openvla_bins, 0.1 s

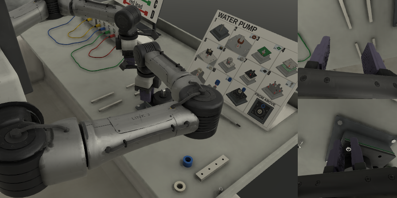R -7 -11 996, -1 77 64, 38 -58 72, 16. L -76 -148 1062, -2 77 64, 11 64 -76, 61. Base. Camera 687, 1 -77 -64

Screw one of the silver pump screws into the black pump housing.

125 127 129 128 128 128 31 128 128 128 128 128 128 164 128 128 128
